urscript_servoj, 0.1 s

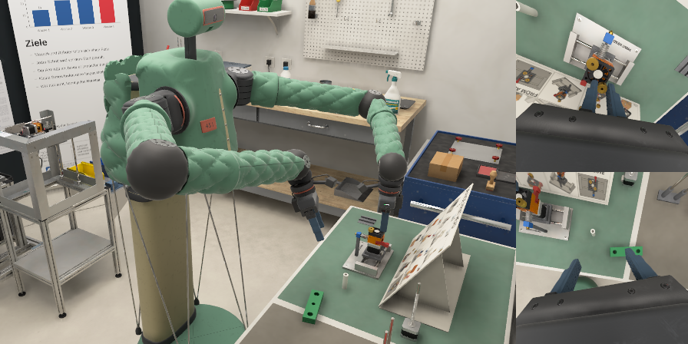R joints 103 48 -115 135 -122 71 71, 617 -140 201, 42 4 -91, 38 -92 14, 81. L joints 81 38 -92 105 -99 85 -99, 744 95 135, 0 0 -100, -21 98 0, 17. Torso joints 773. Base. Camera 1040 -1224 900, -46 79 -41, 86 51 1
servoj([1.7920, 0.8350, -2.0066, 2.3627, -2.1239, 1.2425, 1.2346]) # right
rq_move(68) # right
servoj([1.4114, 0.6565, -1.6015, 1.8399, -1.7352, 1.4771, -1.7330]) # left
rq_move(216) # left
set_torso([0.773])
set_base([0.000, 0.000, 0.0000])

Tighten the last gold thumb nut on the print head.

servoj([1.4258, 0.6567, -1.6201, 1.8387, -1.7260, 1.4654, -2.2302]) # left
rq_move(229) # left
set_base([0.000, 0.000, -0.0004])
